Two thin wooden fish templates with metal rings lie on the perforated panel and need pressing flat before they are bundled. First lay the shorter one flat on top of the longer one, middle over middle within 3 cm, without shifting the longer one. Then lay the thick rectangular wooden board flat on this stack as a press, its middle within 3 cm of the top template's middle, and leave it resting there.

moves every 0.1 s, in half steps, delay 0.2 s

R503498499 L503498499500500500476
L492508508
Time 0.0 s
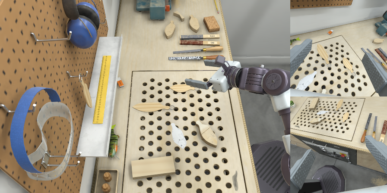C553 R636680503430561463455502589104e735669546 L534689417434546559566499575104e593673319

L479526519499496497500
L467546536498494495500
L461560549497492492500
R502500501 L466560548497490492500
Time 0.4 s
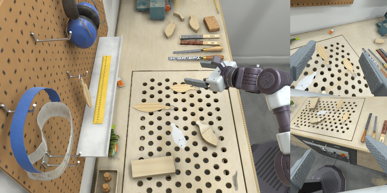C553 R636680502430561463455502589104e735669546 L531692420433547558565498576084e590674321

Re502502501 L478550541497490492500e425572587
Re500500500 L488540534496492494500e452534566
Re502500501 L493532532497492497500e467506551
Re500500500 L494538534496490494500e470496550
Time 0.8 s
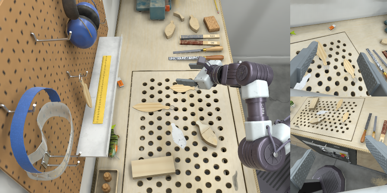C553 R635680503430561463454502589104e735669546 L524705431433554552559496580080e571688340

Re497502501 L494544539496490489500e469488556
Re497502501 L493548541496488489500e470484559
L494558543494486489500e471476566
L499568548492482483500e468466584
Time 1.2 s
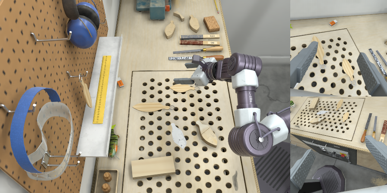C553 R636680502430561463455502589104e735669546 L522713438433558547554495584080e566687347

L505576550491480481500e469464598
L512582547490476478500e474462606
L516584544490474478500e479466613
L516582539490474478500e487470606
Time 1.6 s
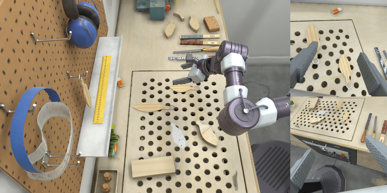C553 R636680503430561463455502589104e735669546 L522728448436568535542494591080e560681363

L513582536489474476500e495470607
L505580535489474476500e501474603
L500576535490476478500e506482601
L498568530493480482500e510488592
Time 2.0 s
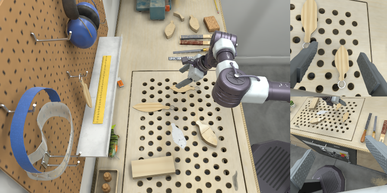C553 R636680503430561463455502589104e735669546 L524746457444581517522495597080e557674386

L498558525494484484500e509504574
L501548518495486487500
L502540512496490489500
L502520505
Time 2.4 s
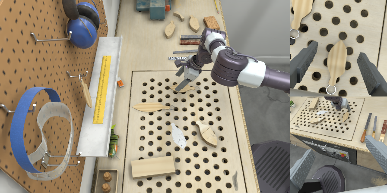C553 R636680503430561463455502589104e735669546 L523762464454589503506500600080e559673407

L502504501501498498500
hold
hold
hold
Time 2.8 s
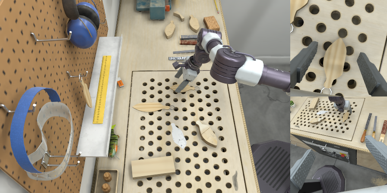C553 R636680503430561463454502589104e735669546 L523764465456590501503500600080e559675410

hold
L503498497
hold
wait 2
L508516497500500500492
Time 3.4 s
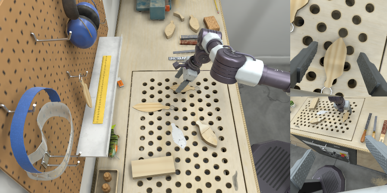C553 R636680503430561463454502589104e735669546 L523764464456590502504500600080e559674409

L515532496500498500482
L515536496
L508526497500498500482
L503516497
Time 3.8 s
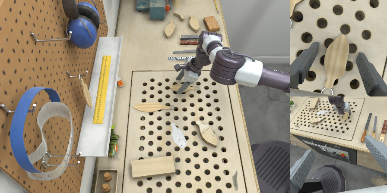C553 R636680503430561463454502589104e735669546 L525769464456590501503500600067e559678410

L503508497
hold
hold
L501498498500500500480
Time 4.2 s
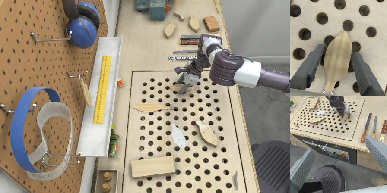C553 R636680503430561463454502589104e735669546 L525772464456590501502500600057e559679411

hold
hold
hold
L503496499
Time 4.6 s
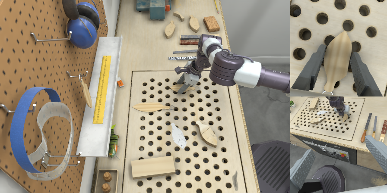C553 R636680503430561463454502589104e735669546 L525772464456590501502500600049e559679411

L503484499
L501470498
L501460498
L503462497
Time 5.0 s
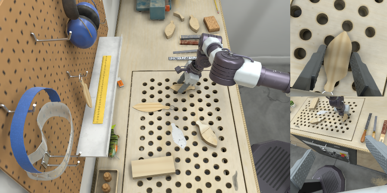C553 R636680503430561463454502589104e735669546 L525770464456590501502500600048e559678411

L503474499
L501490498
hold
hold
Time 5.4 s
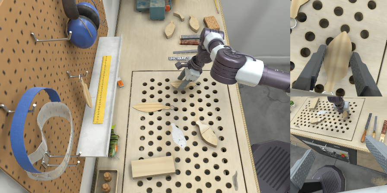C553 R636680503430561463454502589104e735669546 L525764464456590501502500600048e559675409

L482486486
L461474470
L439472454e495486461
L424476443502498501500
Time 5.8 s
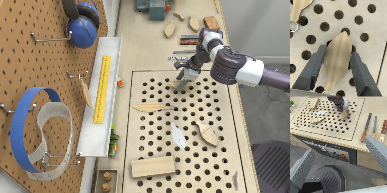C553 R636680503430561463454502589104e735669546 L522762462456590500502501600048e559674409

L414484437
L412492436
L415500439
L422504444
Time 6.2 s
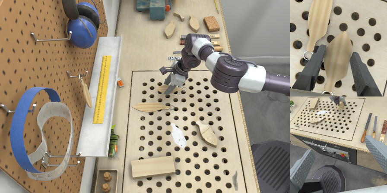C553 R636680503430561463454502589104e736669546 L506758451457590501502500600048e558672399

L434516452499498502500
L447528462
L465536474
L482540486
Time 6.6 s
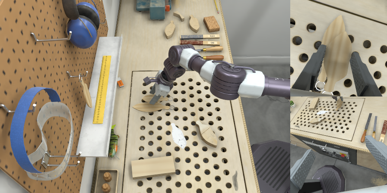C553 R636680503430561463455502589104e735669546 L489762439457590500501500600048e557677395

L495534496
L503524499
L504514500
L504510500
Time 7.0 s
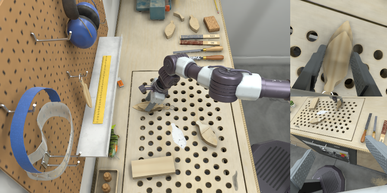C553 R636680503430561463454502589104e735669546 L486770437456590500501500600048e556682396

hold
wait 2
L503498499
L503498499500500500514
L503498499500500500509
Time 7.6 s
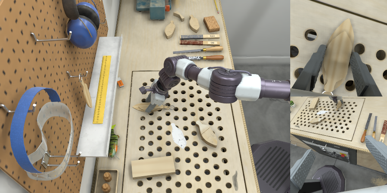C553 R636680503430561463454502589104e735669546 L486771437456590500501500600048e556683396

hold
L503498499
L503494499
L503480499
L503462497500500500540
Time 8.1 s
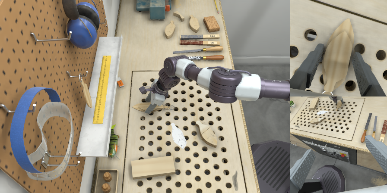C553 R636680503430561463455502589104e735669546 L486771437456590500501500600057e556683396

L503444488500498500540
L505432474500498500540
L506434446500498500540
L506444420500496500533
